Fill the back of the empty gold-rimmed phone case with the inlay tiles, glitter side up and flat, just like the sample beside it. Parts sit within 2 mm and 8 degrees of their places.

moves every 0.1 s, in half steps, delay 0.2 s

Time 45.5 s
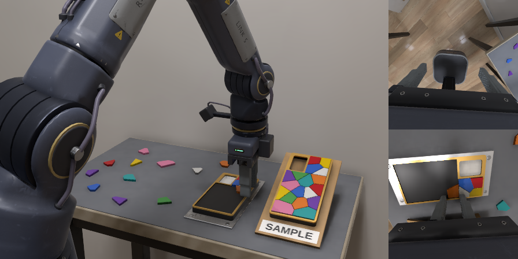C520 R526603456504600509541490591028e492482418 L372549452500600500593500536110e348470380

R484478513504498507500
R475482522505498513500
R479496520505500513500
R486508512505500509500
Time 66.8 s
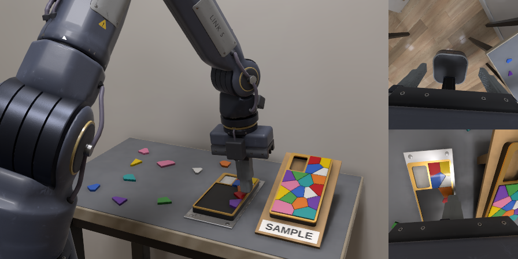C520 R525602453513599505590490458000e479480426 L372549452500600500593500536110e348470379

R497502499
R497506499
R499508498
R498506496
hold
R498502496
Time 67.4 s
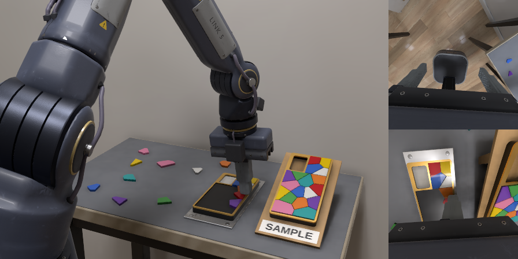C520 R525603453513599505590490458000e480481427 L372549452500600500593500536110e348470380

R497502495
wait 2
R497502495
R497498495
R497494495
R498490496
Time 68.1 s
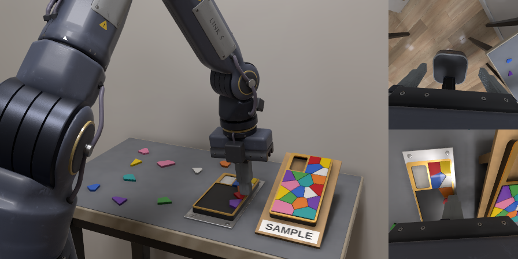C520 R525603453513599505590490458000e480481427 L372549452500600500593500536110e349470380

R496488497
hold
R499496498
hold
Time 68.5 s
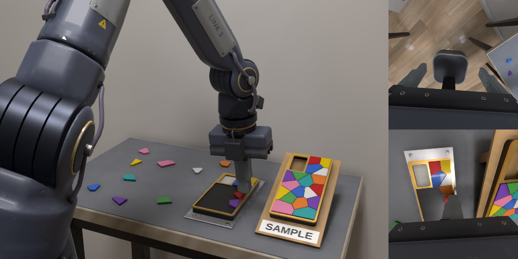C520 R524602452513599505590490458000e479480426 L372549452500600500593500536110e348470380

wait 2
R494488506500496500533
R489480517498488501500
R473476539495476503500
R459482560494466506500e477504517
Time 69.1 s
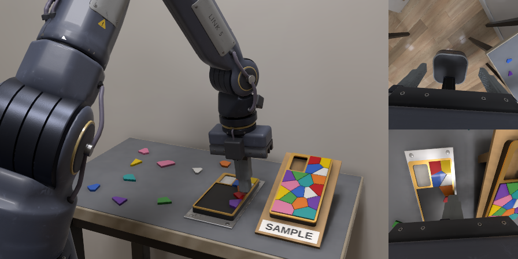C520 R524600454513599505591490460000e478479425 L372549452500600500593500536110e348470380

R447488580494456506500e478512527
R443494589493448508500e482520534
R440502593493446508500
R441512594494446510500
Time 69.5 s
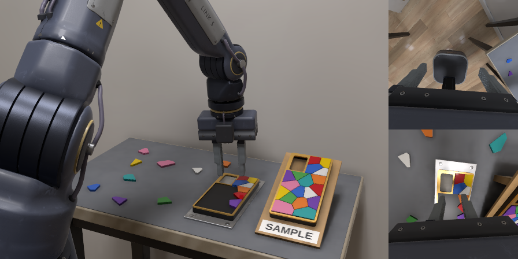C520 R515597468508600503599492486033e474481430 L372549452500600500593500536110e349470380

R449522579497454506500
R459532560498464505500
R475532534500480504500
R488526515501490502500
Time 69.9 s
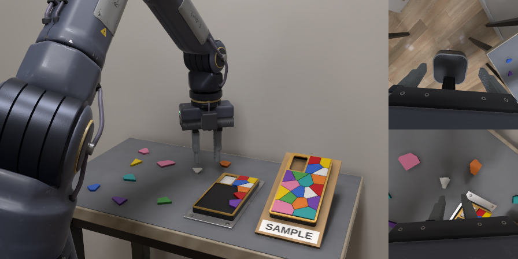C520 R504601486502600500598498522033e472489439 L372549452500600500593500536110e348470379

R497512504
R499502498
hold
hold
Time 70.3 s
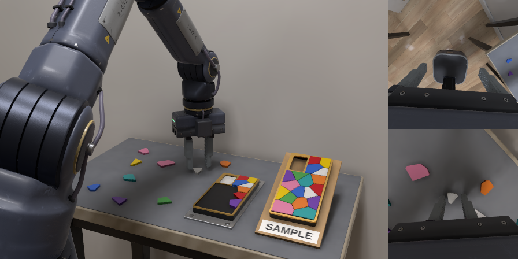C520 R502606489500600500596499529033e473492442 L372549452500600500593500536110e348470379

hold
R499502498
R499504498
R499508498
R499508498
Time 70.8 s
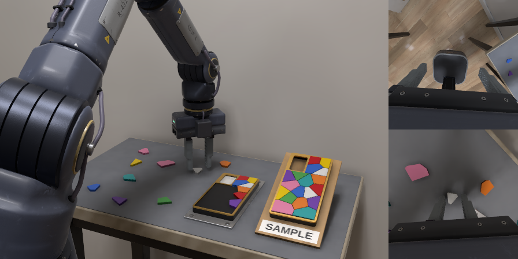C520 R502606489500600500596499529033e473492442 L372549452500600500593500536110e348470379

hold
hold
R499498498500500500483
hold
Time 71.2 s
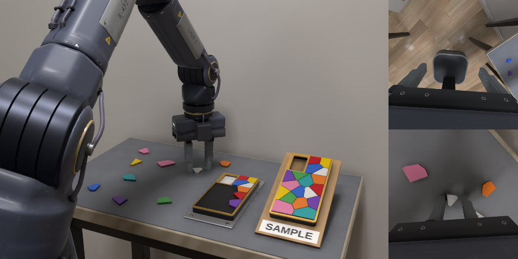C520 R502608490500600500596500529033e473493442 L372549452500600500593500536110e348470379

hold
hold
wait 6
R501486493500510500500
R502474487500522500500
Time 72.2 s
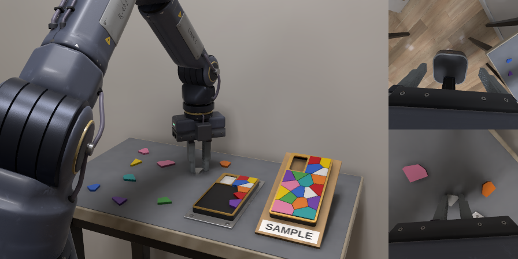C520 R502608490500600500596500529021e473493443 L372549452500600500593500536110e348470379

R506468477501544502500
R509470466501568502500
R515474456500588500500
R518480452500600500500
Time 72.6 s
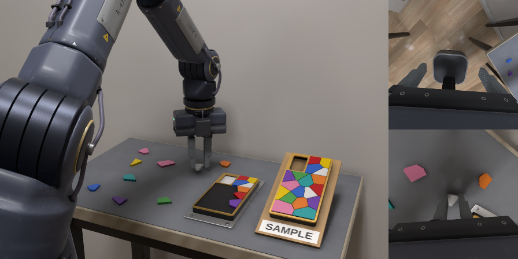C520 R503603486500600501600500506021e471489439 L372549452500600500593500536110e348470379

R519484451498602501500
R521486450498606501500e478490496
R519490449500606500500e477494499
R517492446500606500500e479494500
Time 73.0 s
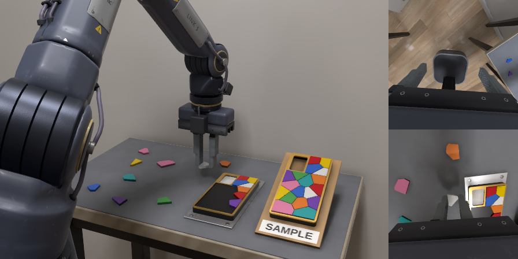C520 R507599477500600500579500439021e468485437 L372549452500600500593500536110e348470379

R518494448500604500500
R519496447500606500500
R518500448500604500500
R516500449500604500500
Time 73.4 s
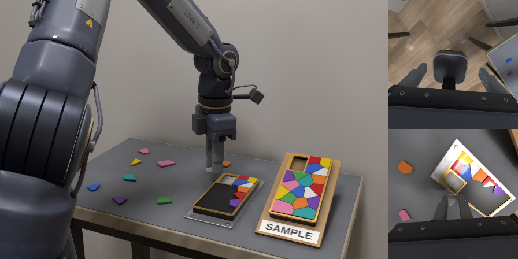C520 R511598466500600500514500401021e464484437 L372549452500600500593500536110e349470379

R517502450498602501500
R518504452498600501500e485518519
R515508456500592500500e489520522
R511510465499576498500
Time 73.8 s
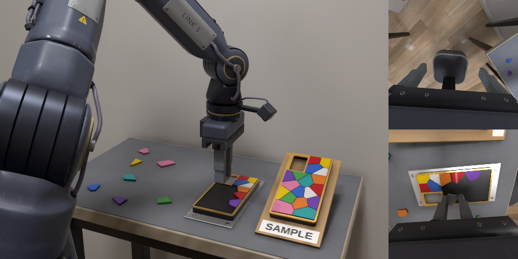C520 R515599456499600500442499418021e462486439 L372549452500600500593500536110e349470379

R508512473499554498500
R503512485500530500500
R500508491500514500500
R500502496
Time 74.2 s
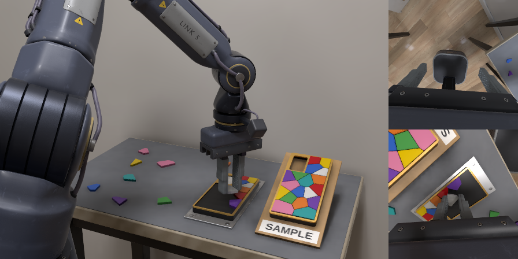C520 R517601449500600499411500455021e461489442 L372549452500600500593500536110e348470379

hold
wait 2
R497500499
hold
R496502497
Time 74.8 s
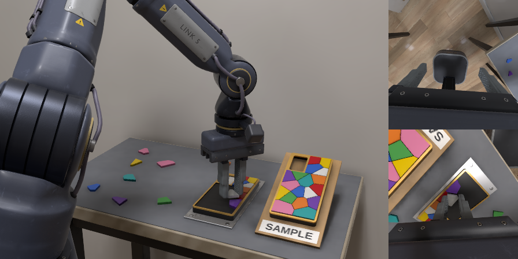C520 R517602449500600499409500459021e461490443 L372549452500600500593500536110e348470379

R496504497
R499504498
R502502499
R504500498
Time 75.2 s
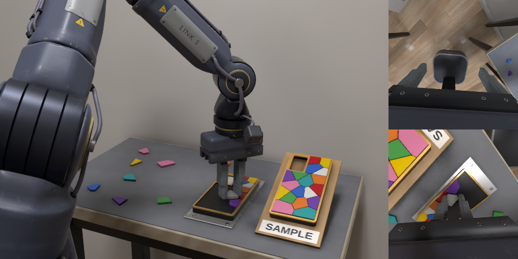C520 R517603449500600499409499458021e461490443 L372549452500600500593500536110e348470379

R503498496
hold
hold
hold
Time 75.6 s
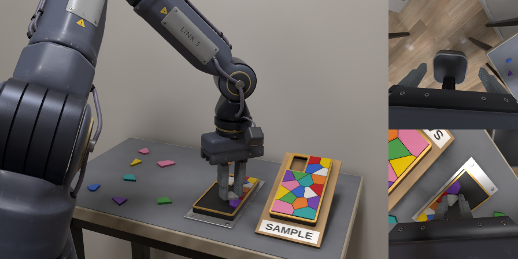C520 R517603449500600499409500458021e462490443 L372549452500600500593500536110e348470379

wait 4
R499496498502500499515
R499496498502500499504
hold
hold
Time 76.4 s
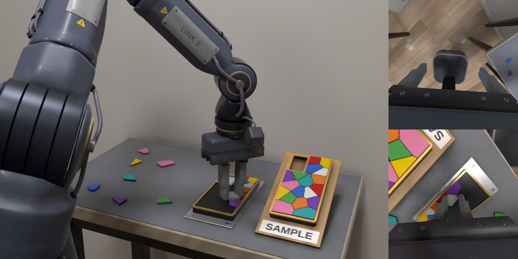C520 R517603449500600500409500458021e462490443 L372549452500600500593500536110e348470379

hold
hold
hold
hold
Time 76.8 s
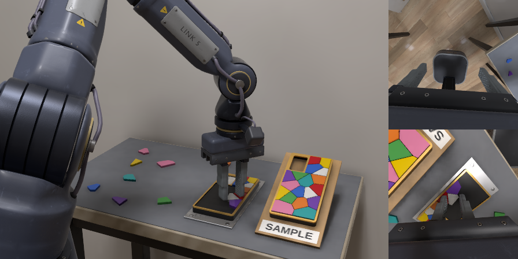C520 R517603449500600500409500458025e462490443 L372549452500600500593500536110e348470379

R490490503500496500511
R478480509500490500500
R451474523500478500500
R427476538500464500500
R406484550500454500500
R395490558500448500500
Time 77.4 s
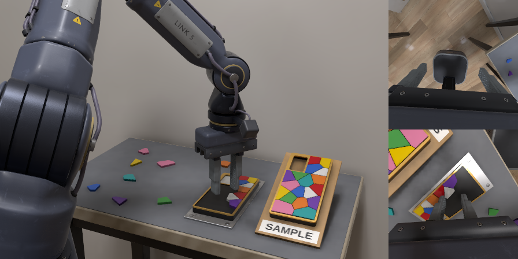C520 R511599453500600500414500448036e454486440 L372549452500600500593500536110e348470379

R390496561500446500500
R389502563500444500500
R389508559500444500500e441508495
R390512553501446502500e444512498
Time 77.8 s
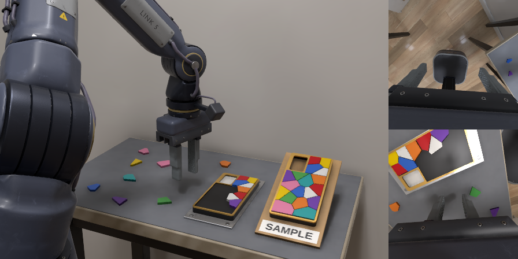C520 R489598466501600500440500420036e441483436 L372549452500600500593500536110e349470380

R404518546501454502500
R423522538501462502500
R454524524500476500500
R479522511500490500500
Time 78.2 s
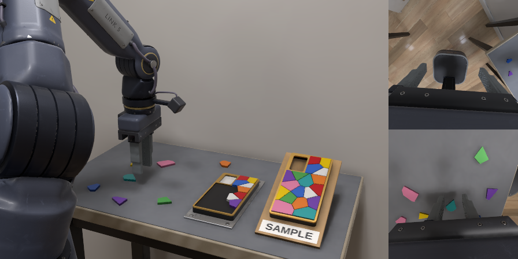C520 R467602477500600500473500404036e431487437 L372549452500600500593500536110e349470379

R494514501
R500504500503498501500
hold
R499498498
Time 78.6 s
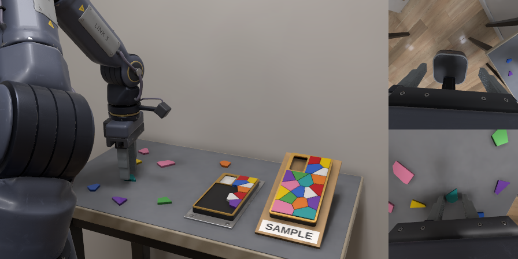C520 R463606480500600499480500402036e431489439 L372549452500600500593500536110e349470379

hold
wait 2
R502502499
R503506501
R503508501
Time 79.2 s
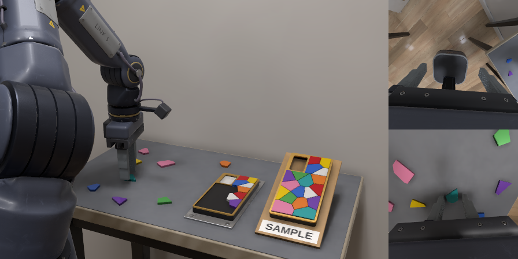C520 R463606480500600500481500402036e431489439 L372549452500600500593500536110e348470379

R503506501
hold
hold
R499498498500500500483
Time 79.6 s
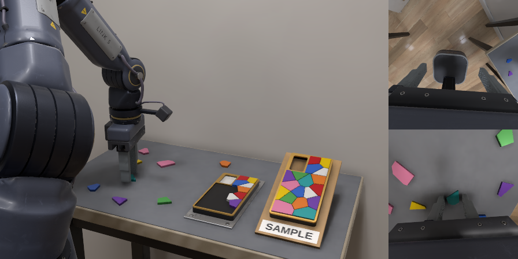C520 R464607480500600500481500402036e431490440 L372549452500600500593500536110e349470379

hold
hold
hold
hold
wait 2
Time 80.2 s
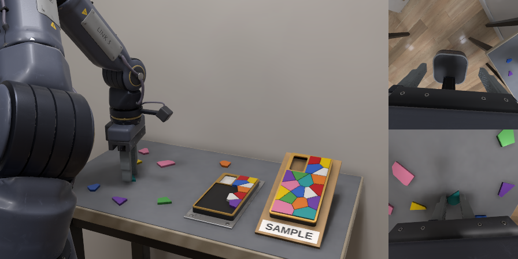C520 R464607480500600500481500402026e431490440 L372549452500600500593500536110e349470379

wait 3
R504486495500496500500
R514472493500486500500
R540460481500462500500
R567458469500438500500
R589466460500418500500
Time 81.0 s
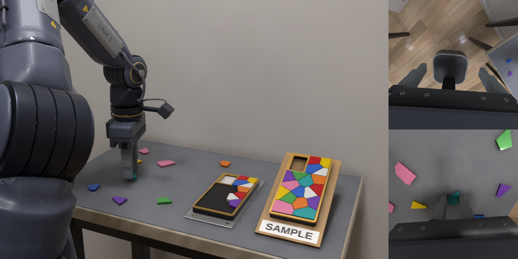C520 R466604479500600500489500401026e435486437 L372549452500600500593500536110e349470379

R605474454500404500500
R610484451500398500500
R608492452499398498500
R610498451499396498500
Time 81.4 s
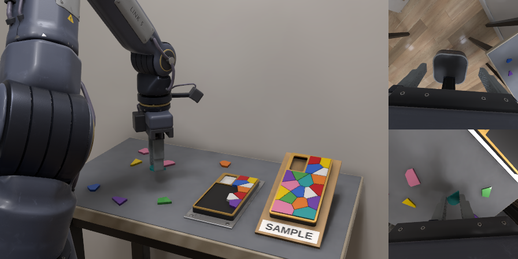C520 R485598471499600501548501412026e457478431 L372549451500600500593500536110e348470379

R607504455500400500500
R597510458502408499500e572510487
R576514464502424499500
R546518476500452500500
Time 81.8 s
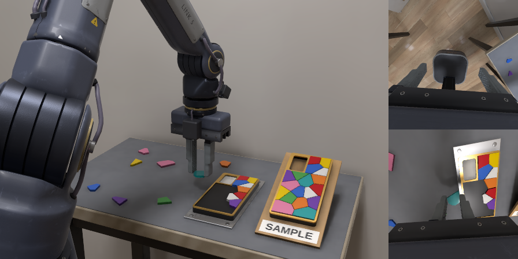C520 R508598462499600500595501468026e475479426 L372549452500600500593500536110e348470379

R527518486499472498500
R511510494
R503502496
hold
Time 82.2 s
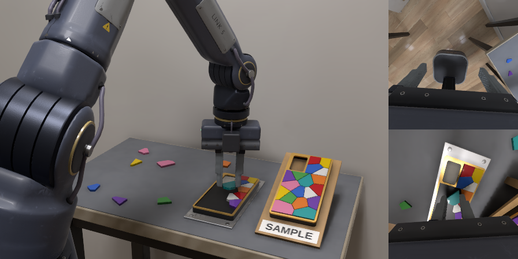C520 R517602458500600500600500499026e481481427 L372549452500600500593500536110e348470380

hold
hold
R497498499
R496500500
R496502500
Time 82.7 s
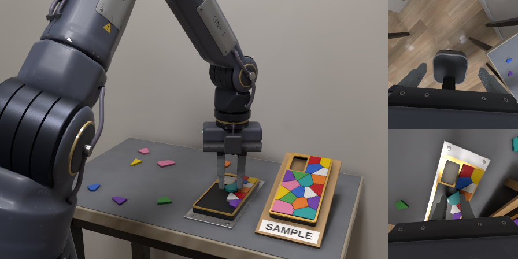C520 R517602457500600500600500499026e481481427 L372549452500600500593500536110e348470380

R497504499
R501502497
R503500496
R503498496
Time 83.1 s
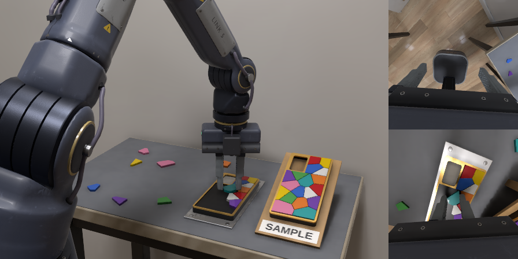C520 R517603458500600500600500499026e481482428 L372549452500600500593500536110e348470379

R503498496
hold
hold
hold
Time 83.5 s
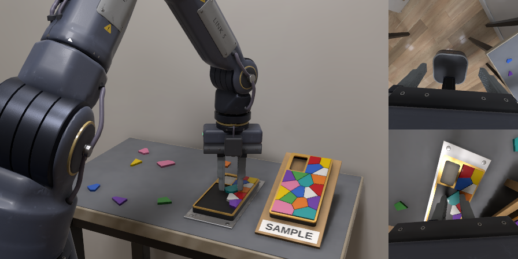C520 R518603457500600500600500499026e481482428 L372549452500600500593500536110e348470380

hold
hold
R500498496500498500514
R498498496500498500504
R499498498
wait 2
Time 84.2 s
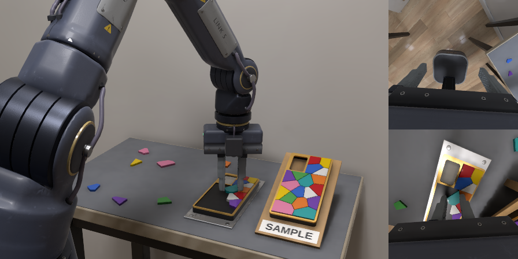C520 R518603457500600500600500500030e481482428 L372549452500600500593500536110e348470380

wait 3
R500490496
R501480497500502500509
R506462506501504502500
R512450523503506501500
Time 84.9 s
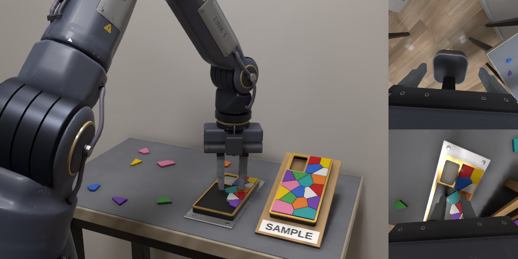C520 R518601457500600500600500499030e481481427 L372549452500600500593500536110e348470380

R528444549502514499500
R542448571500524500500
R560458579500532500500
R574470572500536500500
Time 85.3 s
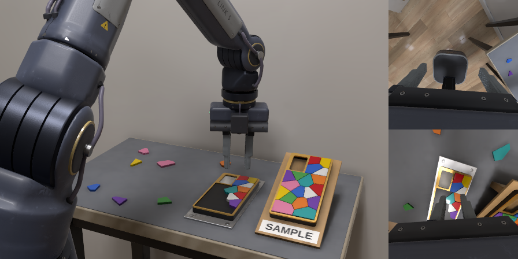C520 R524591467500600501599500489030e480481427 L372549451500600500593500536110e348470380

R590484559500540500500
R599498543500540500500
R608514520502540499500
R609526501502538499500
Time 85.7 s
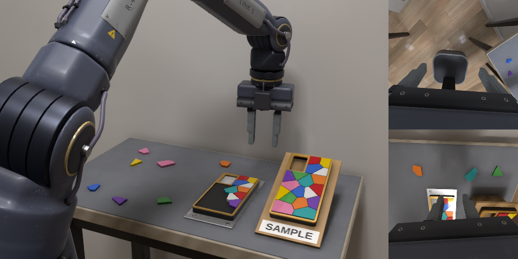C520 R542587480500600500593500462039e486494437 L372549452500600500593500536110e348470379

R602538480502534499500
R594548468502528499500
R574554468502520499500
R550556474501514497500
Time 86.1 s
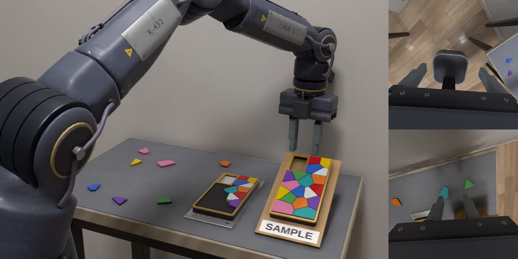C520 R564595477499600500580501440039e500510440 L372549452500600500593500536110e348470379

R522544486501508497500
R510532493
R501514497
hold
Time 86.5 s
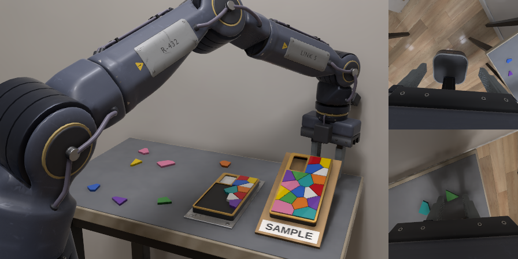C520 R570605474500600500576500435039e506519439 L372549452500600500593500536110e348470379

hold
hold
hold
R499502498
R497504499
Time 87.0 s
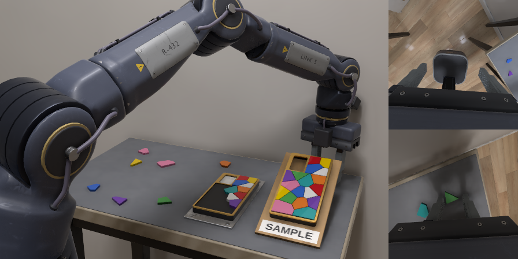C520 R571606474500600500576500435039e506519439 L372549452500600500593500536110e348470379

R497506499
R497504499
hold
hold
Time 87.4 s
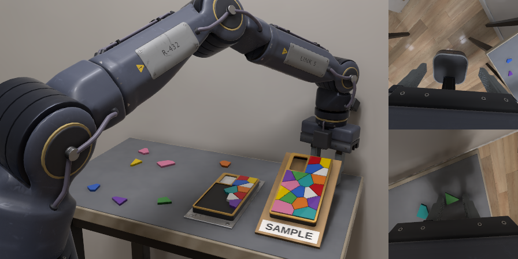C520 R570607474500600500576500435039e506520440 L372549452500600500593500536110e348470379

R500498496500500500483
hold
hold
hold
hold
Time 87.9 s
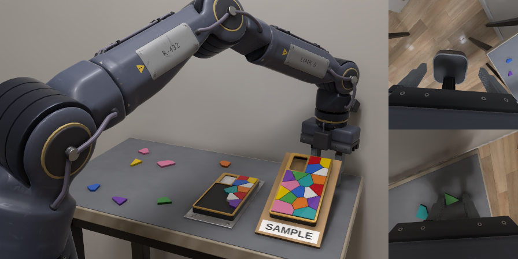C520 R570608474500600500576500435039e506520440 L372549452500600500593500536110e348470379

hold
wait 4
R492486502500498500500
R484474508500496500500
R465466519502488499500e471472513
